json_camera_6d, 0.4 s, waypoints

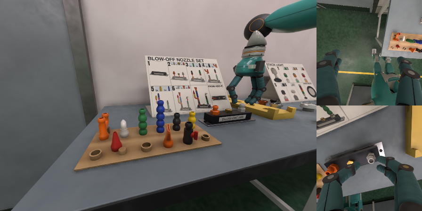R 321 -22 400, 0 97 26, 100 0 -1, 38, tips 0 -30 145, 12 26 147, -12 25 147. L -335 -218 141, 0 97 26, 96 -7 26, 126, tips 0 75 145, 12 -74 147, -12 -74 147. Base. Head -16 15. Camera 163, 0 -97 -26
{"right": {"position": [0.321, -0.022, 0.400], "rotation": [0.015, -0.262, 0.965, 1.000, 0.005, -0.014], "gripper": 0.038, "thumb": [0.000, -0.030, 0.145], "index": [0.012, 0.026, 0.147], "middle": [-0.012, 0.025, 0.147]}, "left": {"position": [-0.335, -0.218, 0.141], "rotation": [-0.271, -0.247, 0.930, 0.963, -0.069, 0.262], "gripper": 0.126, "thumb": [0.000, 0.075, 0.145], "index": [0.012, -0.074, 0.147], "middle": [-0.012, -0.074, 0.147]}, "base": [0.000, 0.000, 0.000], "head": [-0.273, 0.261]}

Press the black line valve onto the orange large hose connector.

{"right": {"position": [0.248, -0.030, 0.350], "rotation": [-0.341, -0.240, 0.909, 0.940, -0.086, 0.330], "gripper": 0.038, "thumb": [0.000, -0.028, 0.145], "index": [0.012, 0.027, 0.147], "middle": [-0.012, 0.026, 0.147]}, "left": {"position": [-0.335, -0.219, 0.140], "rotation": [-0.271, -0.248, 0.930, 0.963, -0.070, 0.262], "gripper": 0.126, "thumb": [0.000, 0.075, 0.145], "index": [0.012, -0.074, 0.147], "middle": [-0.012, -0.074, 0.147]}, "base": [0.000, 0.000, 0.000], "head": [-0.272, 0.254]}
